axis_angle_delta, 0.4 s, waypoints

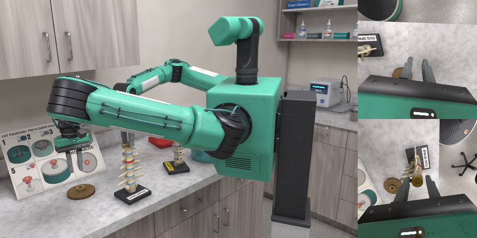R 518 36 244, 0 0 -100, -92 40 0, 39. L 610 248 212, -7 5 -100, 57 82 0, 22. Base. Camera -117 1036 679, 36 -89 -28, -93 -37 -3

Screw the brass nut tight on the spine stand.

right position: 0.0 0.0 0.0; rotation: -0.66 0.75 -0.01 0.1; gripper: 2.7
left position: 0.0 0.0 0.0
base: 0.0 0.0 0.0
